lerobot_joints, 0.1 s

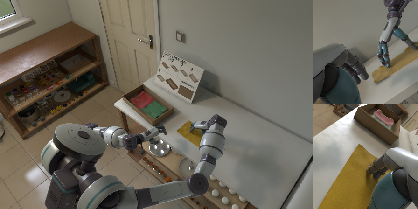R joints 106 29 -60 60 99 -82 -65, 901 -140 819, 0 2 -100, 0 100 2, 119, tips 21 -14 152, 30 130 154, 6 131 154. L joints 77 36 -59 136 -6 -87 64, 673 22 873, 55 -6 -83, -83 8 -56, 61, tips 21 -17 153, 30 -99 155, 6 -99 154. Torso joints 308. Base. Camera -57 -802 2293, 47 53 -71, 71 -70 -6
{"right_j1.pos": 105.8, "right_j2.pos": 28.7, "right_j3.pos": -60.0, "right_j4.pos": 59.8, "right_j5.pos": 99.3, "right_j6.pos": -82.0, "right_j7.pos": -64.9, "right_grip.pos": 100, "right_thumb_x.pos": 20.9, "right_thumb_y.pos": -14.1, "right_thumb_z.pos": 151.6, "right_index_x.pos": 30.0, "right_index_y.pos": 129.8, "right_index_z.pos": 153.5, "right_middle_x.pos": 6.5, "right_middle_y.pos": 130.9, "right_middle_z.pos": 154.3, "left_j1.pos": 77.2, "left_j2.pos": 36.3, "left_j3.pos": -59.3, "left_j4.pos": 136.4, "left_j5.pos": -6.0, "left_j6.pos": -87.0, "left_j7.pos": 63.5, "left_grip.pos": 52, "left_thumb_x.pos": 21.1, "left_thumb_y.pos": -17.2, "left_thumb_z.pos": 153.0, "left_index_x.pos": 29.9, "left_index_y.pos": -98.8, "left_index_z.pos": 154.5, "left_middle_x.pos": 5.5, "left_middle_y.pos": -99.4, "left_middle_z.pos": 154.5, "t1.pos": 307.8, "forward.pos": 0.0, "left.pos": 0.0, "turn_left.pos": 0.0}

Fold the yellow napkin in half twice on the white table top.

{"right_j1.pos": 105.0, "right_j2.pos": 29.6, "right_j3.pos": -59.9, "right_j4.pos": 61.8, "right_j5.pos": 98.4, "right_j6.pos": -80.0, "right_j7.pos": -61.6, "right_grip.pos": 100, "right_thumb_x.pos": 21.2, "right_thumb_y.pos": -13.9, "right_thumb_z.pos": 152.4, "right_index_x.pos": 29.9, "right_index_y.pos": 129.8, "right_index_z.pos": 153.8, "right_middle_x.pos": 6.2, "right_middle_y.pos": 130.4, "right_middle_z.pos": 154.5, "left_j1.pos": 77.2, "left_j2.pos": 36.3, "left_j3.pos": -59.3, "left_j4.pos": 136.3, "left_j5.pos": -6.0, "left_j6.pos": -87.0, "left_j7.pos": 63.5, "left_grip.pos": 52, "left_thumb_x.pos": 21.2, "left_thumb_y.pos": -17.6, "left_thumb_z.pos": 153.0, "left_index_x.pos": 29.9, "left_index_y.pos": -99.0, "left_index_z.pos": 154.5, "left_middle_x.pos": 5.5, "left_middle_y.pos": -99.5, "left_middle_z.pos": 154.5, "t1.pos": 307.7, "forward.pos": 0.1, "left.pos": -0.1, "turn_left.pos": 0.0}
